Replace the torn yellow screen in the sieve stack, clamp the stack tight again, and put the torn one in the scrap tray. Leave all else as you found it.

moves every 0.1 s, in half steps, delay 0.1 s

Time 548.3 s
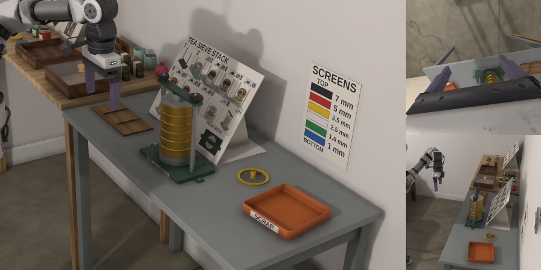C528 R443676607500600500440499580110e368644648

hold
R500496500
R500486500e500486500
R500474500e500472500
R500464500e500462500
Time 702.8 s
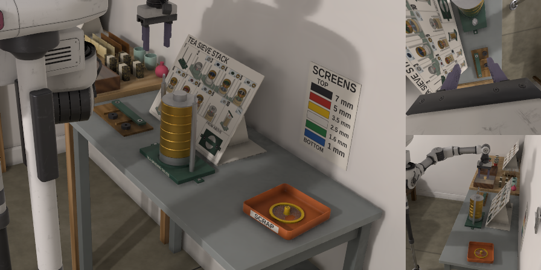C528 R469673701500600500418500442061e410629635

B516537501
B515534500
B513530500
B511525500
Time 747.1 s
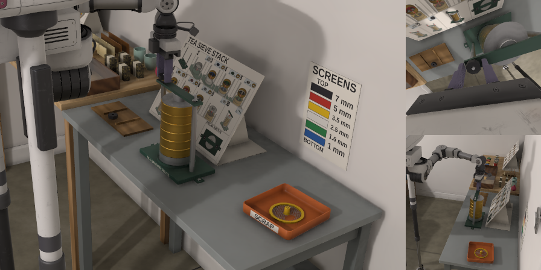C528 R477689679500600500555500417039e391634659

R500500500500386500500
R500498500499386502500
R500500500499388502500
R500500500502388501500
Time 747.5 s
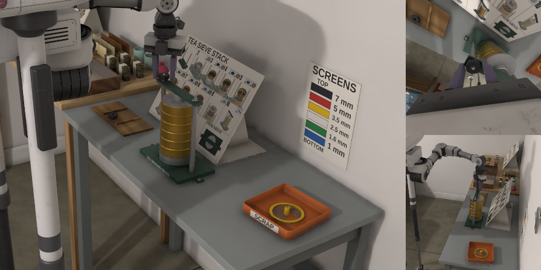C528 R478689679500600499599500487039e391630659

R500500500502394501478
R498500499500434500500
R500500500
R500500500500496500500
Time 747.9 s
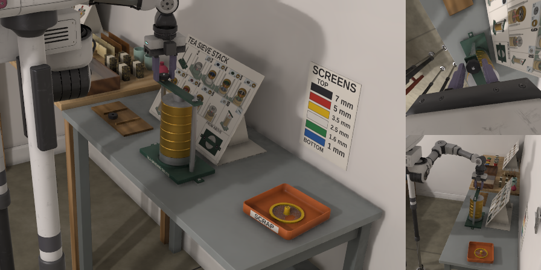C528 R477689679500600500589500546039e392625657

hold
hold
R500500500500510500500e499510502
R500500500500550500500e501520506
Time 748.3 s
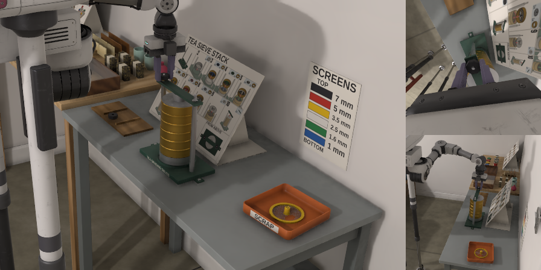C528 R477689679500600500589500546029e392624657

R500500500500594500500
R500500500500612500500
R500498500500616500500
R500498500500618500500
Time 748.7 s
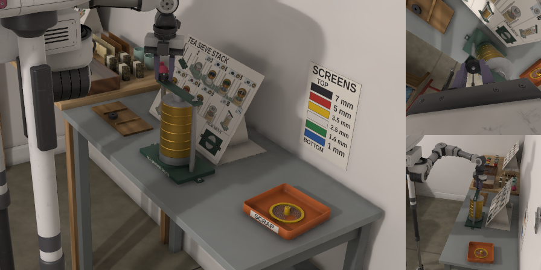C528 R477689679500600500598500480029e391629658

R500498500500616500500
R500498500498616499500
R500498500498618499500
R500498500498616499500
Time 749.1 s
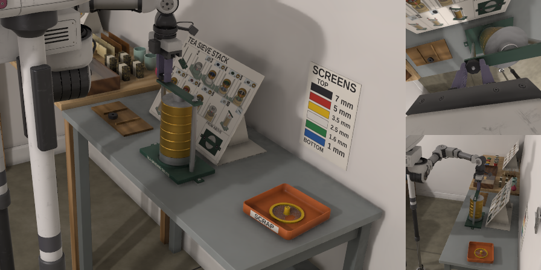C528 R477689679500600500546500411029e391634659

R500498500498616499500e498526503
R500498500498616499500
R500498500498616499500
R500498500498618499500
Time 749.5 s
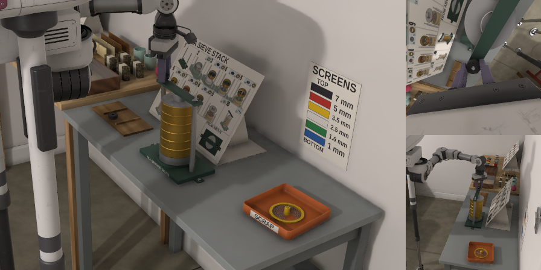C528 R477689679500600500462500408029e391638660

R500498500498614499500
R500498500498590499500
R500498500498564499500
R500498500498536499500
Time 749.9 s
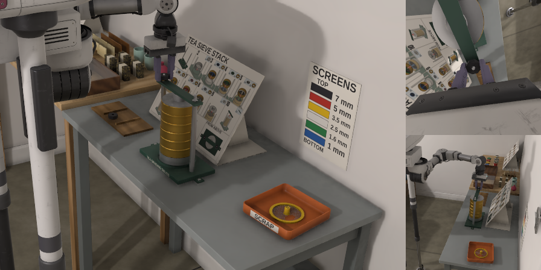C528 R477689679500600500409500458029e391641660

hold
hold
R500498500498516499500
R500498500498532499500
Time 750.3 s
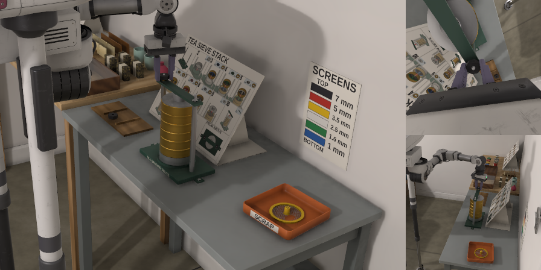C528 R477689679500600500405500469029e391642660

R500498500498538499500
R500498500498538499500
R500498500500538500500
R500498500500536500500
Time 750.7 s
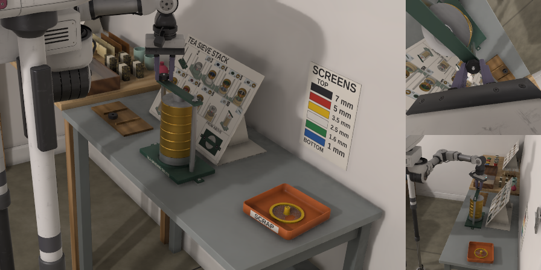C528 R477689679500600500400500495029e391643661

R500498500500524500500
hold
hold
R500498500500504500521
hold
